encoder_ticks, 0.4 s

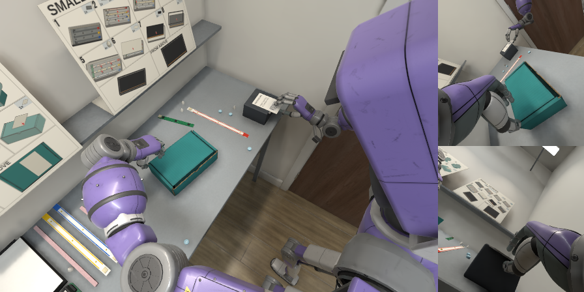R joints 78 86 -115 102 -88 -69 166, 451 -415 929, 88 8 -47, 47 4 88, 22, tips 15 28 124, 21 66 125, 4 65 125, -13 66 122. L joints 104 25 -76 50 110 -71 -79, 643 104 984, 20 -2 -98, 7 100 0, 39, tips 15 -20 125, 21 -74 125, 4 -74 126, -12 -75 121. Torso joints 450. Base. Camera 246 264 1620, 34 -44 -83, -79 -62 0
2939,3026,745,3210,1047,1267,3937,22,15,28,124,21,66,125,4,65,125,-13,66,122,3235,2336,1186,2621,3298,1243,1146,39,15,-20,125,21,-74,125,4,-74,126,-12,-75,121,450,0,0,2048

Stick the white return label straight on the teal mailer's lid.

2939,3026,745,3210,1047,1267,3937,9,15,34,124,21,59,125,4,57,125,-13,56,122,3235,2336,1186,2621,3299,1243,1146,39,15,-20,125,21,-74,125,4,-74,126,-12,-75,121,450,0,0,2048
